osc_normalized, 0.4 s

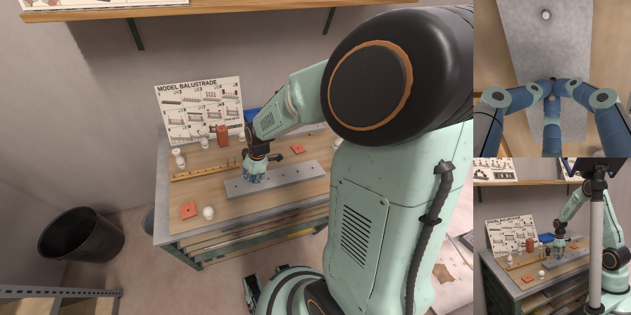R 390 35 71, 0 0 -100, -83 56 0, 3, tips 0 -10 146, 8 4 147, -8 5 146. Base. Head -14 50. Camera 47 191 646, 62 -16 -77, -24 -97 0

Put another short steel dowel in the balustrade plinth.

[-0.013, -0.004, -0.039, 0.000, 0.000, 0.000, 1.00, 0.000, 0.000, 0.000, 0.000, 0.000, 0.000, 0.000, 0.000, 0.000, 0.000, 0.000, 0.000, 0.000, 0.000]
